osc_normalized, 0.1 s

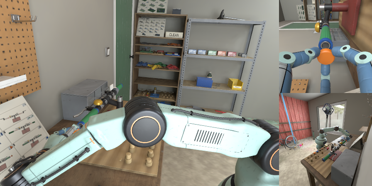R 609 -55 1027, -1 -100 0, 51 -1 -86, 25, tips 0 -19 146, 18 10 146, -19 11 146. Base. Camera 272 495 1410, 15 -93 -34, -98 -18 5

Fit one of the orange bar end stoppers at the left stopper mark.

[-0.004, -0.018, 0.003, 0.000, 0.000, 0.000, 0.86, 0.000, 0.000, 0.000, 0.000, 0.000, 0.000, 0.000, 0.000, 0.000, 0.000, 0.000, 0.000]
